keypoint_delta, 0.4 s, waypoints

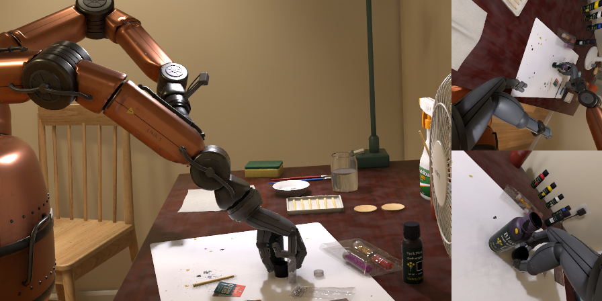R 59 482 1247, 1 100 0, 100 -1 -7, 24, tips 13 21 105, 20 57 106, 5 57 105, -8 34 56. L -115 303 1549, -8 0 -100, -27 -96 2, 81, tips 13 11 103, 20 -90 104, 5 -89 106, -9 -33 56. Camera 503, -2 21 98, 100 8 0

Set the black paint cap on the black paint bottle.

R500500500519500498481500501t501516495i499492497m500492497r500500497 Lt500500500i500501500m500500500r500500500
